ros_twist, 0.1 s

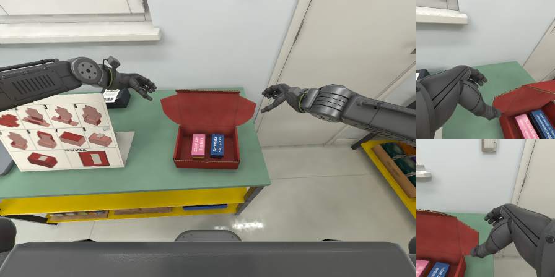R 542 -197 1003, 25 61 -75, 96 -24 13, 65, tips 12 0 105, 18 78 105, 3 78 105, -10 79 102, -23 80 90. L 594 207 1000, -8 -70 -71, -99 -5 16, 64, tips 13 -1 104, 18 -77 105, 4 -78 105, -11 -78 102, -23 -78 90. Base. Head 0 54. Camera 126 0 1365, 58 0 -81, 0 -100 0

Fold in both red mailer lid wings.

right_twist: {linear: {x: 0.060, y: -0.025, z: -0.012}, angular: {x: 0.21, y: 0.57, z: -0.06}}
right_gripper: {position: 0.066}
right_thumb: {thumb_x: 0.000, thumb_y: 0.000, thumb_z: 0.000}
right_index: {index_x: 0.000, index_y: 0.000, index_z: 0.000}
right_middle: {middle_x: 0.000, middle_y: 0.000, middle_z: 0.000}
right_ring: {ring_x: 0.000, ring_y: 0.000, ring_z: 0.000}
right_little: {little_x: 0.000, little_y: 0.000, little_z: 0.000}
left_twist: {linear: {x: 0.000, y: 0.000, z: 0.000}, angular: {x: 0.00, y: 0.00, z: 0.00}}
left_gripper: {position: 0.063}
left_thumb: {thumb_x: 0.000, thumb_y: 0.000, thumb_z: 0.000}
left_index: {index_x: 0.000, index_y: 0.000, index_z: 0.000}
left_middle: {middle_x: 0.000, middle_y: 0.000, middle_z: 0.000}
left_ring: {ring_x: 0.000, ring_y: 0.000, ring_z: 0.000}
left_little: {little_x: 0.000, little_y: 0.000, little_z: 0.000}
cmd_vel: {linear: {x: 0.000, y: 0.000}, angular: {z: 0.00}}
head: {pan: 0.00, tilt: 0.00}
